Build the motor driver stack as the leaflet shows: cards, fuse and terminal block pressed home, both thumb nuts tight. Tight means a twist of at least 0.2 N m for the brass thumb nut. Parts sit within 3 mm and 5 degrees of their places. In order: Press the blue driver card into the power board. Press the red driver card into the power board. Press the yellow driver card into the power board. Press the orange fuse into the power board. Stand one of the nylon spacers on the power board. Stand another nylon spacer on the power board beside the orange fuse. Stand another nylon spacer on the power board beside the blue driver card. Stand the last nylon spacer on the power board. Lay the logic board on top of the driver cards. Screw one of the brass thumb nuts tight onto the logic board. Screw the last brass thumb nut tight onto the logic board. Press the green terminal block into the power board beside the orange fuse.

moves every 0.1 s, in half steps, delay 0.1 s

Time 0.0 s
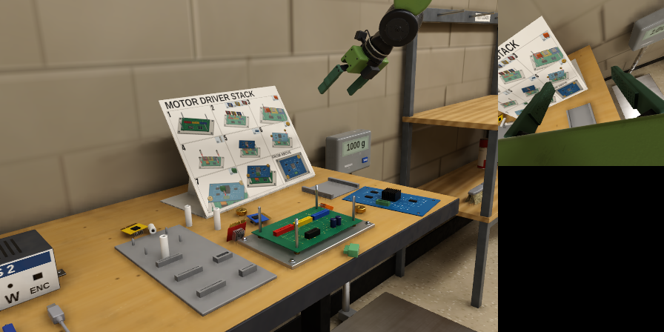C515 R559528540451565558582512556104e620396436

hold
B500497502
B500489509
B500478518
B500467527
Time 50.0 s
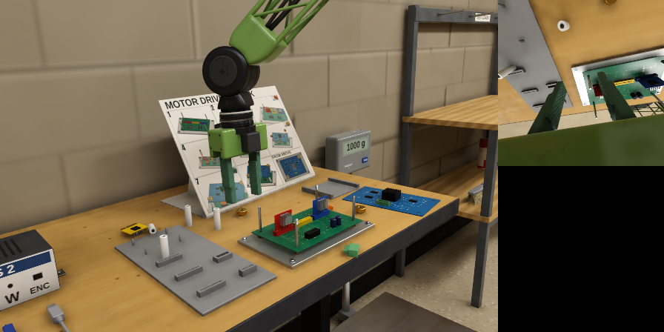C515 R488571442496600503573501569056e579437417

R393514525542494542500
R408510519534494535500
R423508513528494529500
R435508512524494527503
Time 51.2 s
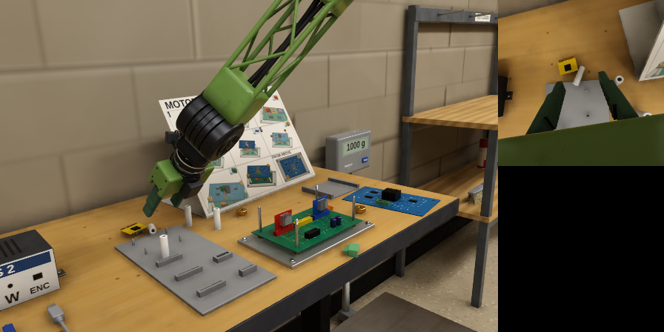C515 R447576450446571546565501576059e567454407

R444510511519496521500
R446510511518496519500
R454512508516498518500
R467512509510498515500
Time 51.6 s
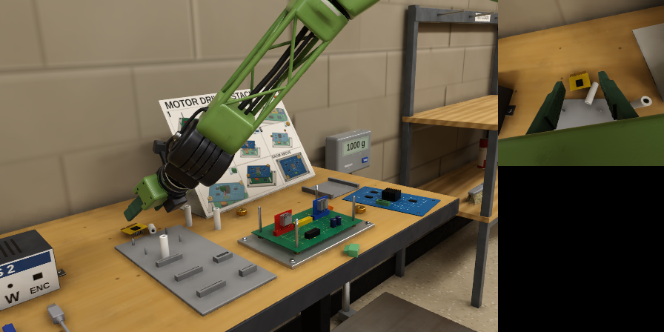C515 R436578452436557552563500577059e562465406

R480514507506498508500
R492508506
R497508502
R498506501
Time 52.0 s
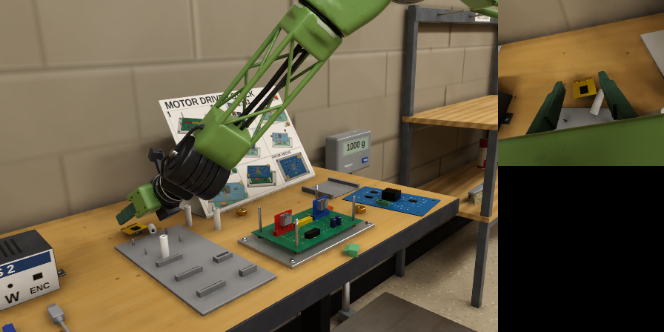C515 R434580453434553553563500578059e560469406

hold
hold
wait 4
R495508503
R492518506
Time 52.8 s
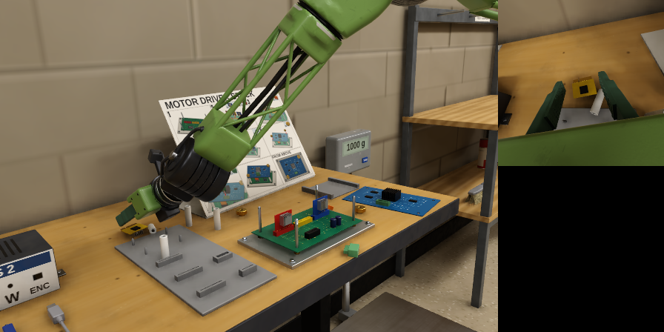C515 R433581454434553553563500578059e560470406

R489526508
R489524508
R490520507
R493516505
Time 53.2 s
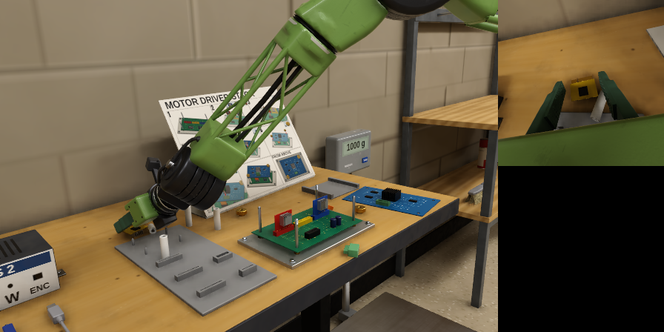C515 R431586455434553553563500578059e558476408

hold
hold
hold
R500500500502500499460
R500500500502500499460
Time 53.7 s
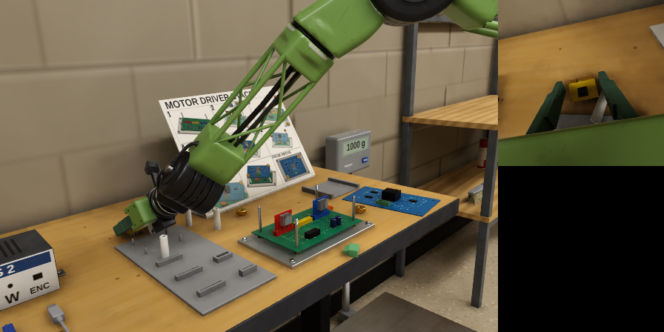C515 R431587455434553553563500578059e558477408

R500500500500500500460
R500500500500500500460
R500500500500500500490
R500500500500500500490
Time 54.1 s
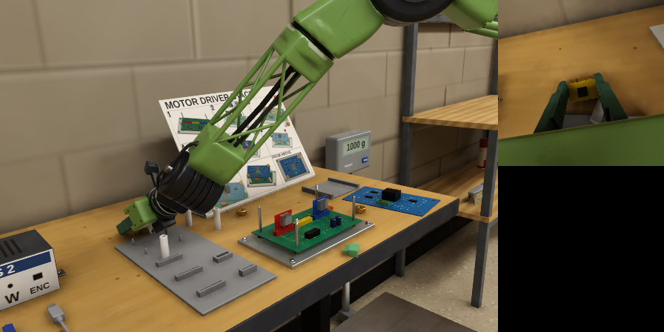C515 R430587455434553553563499578045e558477408

R500500500500500500490
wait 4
R500492500
R500488500
R500488500
hold
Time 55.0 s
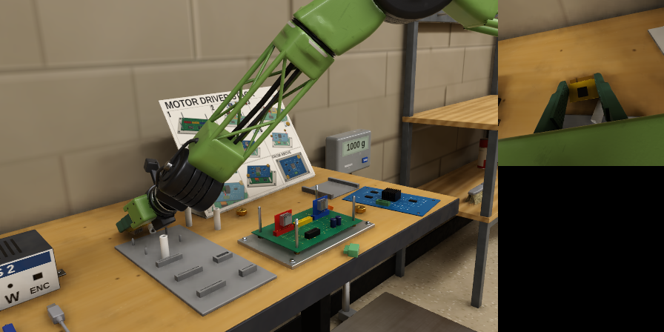C515 R430585455434553553563499578045e558476407

hold
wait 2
R500492500
R500482500
R502468499499502498500
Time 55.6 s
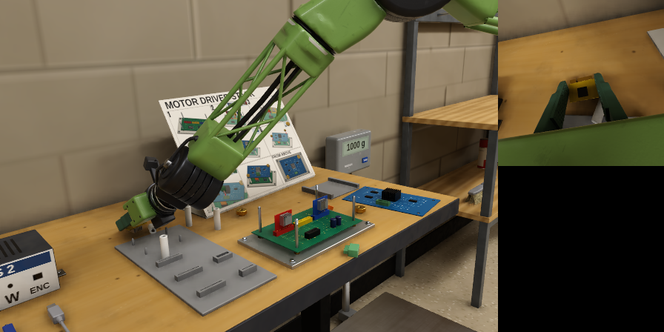C515 R430583455434553553563499578045e559474407

R505458497498502497500
R512454489494502495500
R517456483490502490500
R521472475487502485500
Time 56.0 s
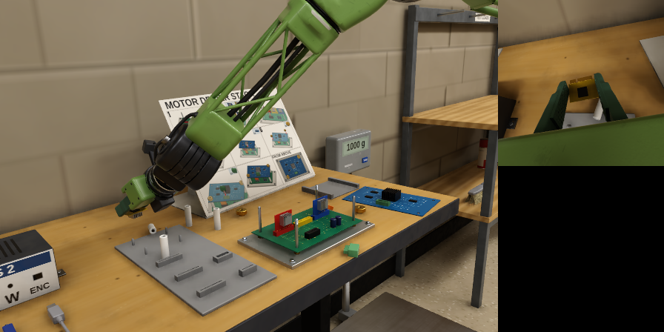C515 R433574453437558552564500577045e562466406

R525486470483502483500
R527494466482502481500
R527496466482502481500
R527498466483504483500
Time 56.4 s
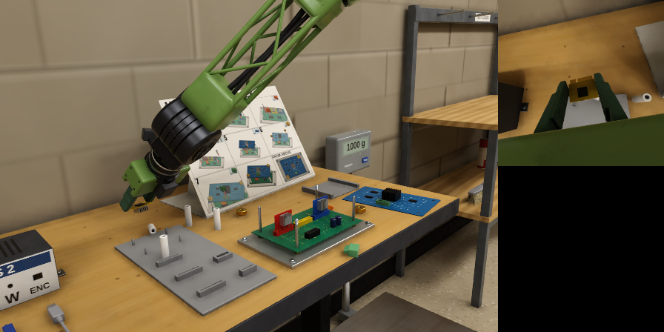C515 R438572447446571545565501576045e564458404

R529502465483504483500
R531500464482502481500
R532498462479502478500
R533498460478504476500
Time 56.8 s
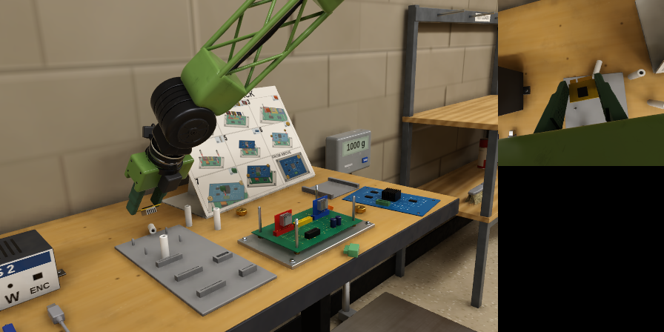C515 R445572439457583536567502574045e566454403

R540502452474506474500
R547502445472506471500
R554502435466504465500
R563500419458506458500
